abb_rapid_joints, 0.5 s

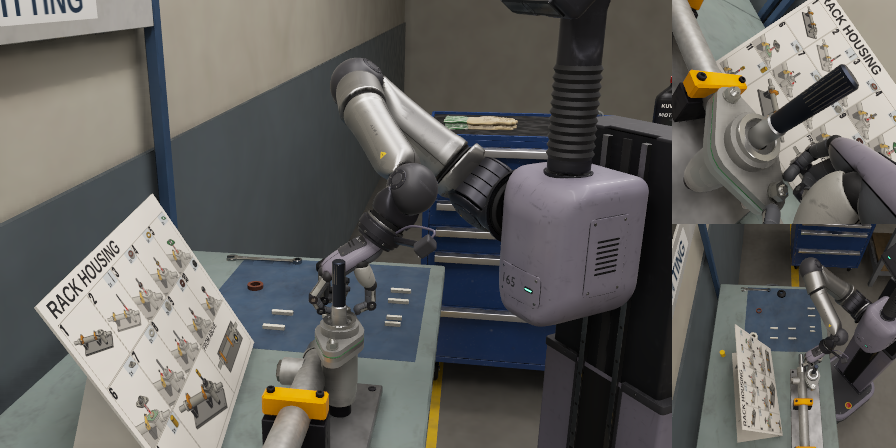R joints 140 37 60 138 -97 -77 112, 386 -56 136, 0 0 -100, 96 -28 0, 15, tips 14 20 90, 14 59 91, 5 36 62, -9 34 56. Torso joints 733. Base. Camera 782 759 572, -41 -86 -31, -90 43 -1
MoveAbsJ [139.6,37.0,59.8,137.9,-97.0,-77.2,112.4], vmax, fine, tool0;
g_MoveTo 15.3;
Set_thumb [14.3,20.0,90.4];
Set_index [13.9,59.4,91.5];
Set_middle [5.2,36.4,62.5];
Set_ring [-8.7,34.2,55.9];
Set_torso [732.7];
Set_base [0.0,0.0,0.0];

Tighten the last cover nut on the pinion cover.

MoveAbsJ [140.2,43.5,58.3,140.6,-101.6,-70.2,98.6], vmax, fine, tool0;
g_MoveTo 14.6;
Set_thumb [14.4,20.2,90.1];
Set_index [13.7,58.5,91.2];
Set_middle [5.2,36.4,62.6];
Set_ring [-8.7,34.2,56.0];
Set_base [-0.1,0.1,0.0];
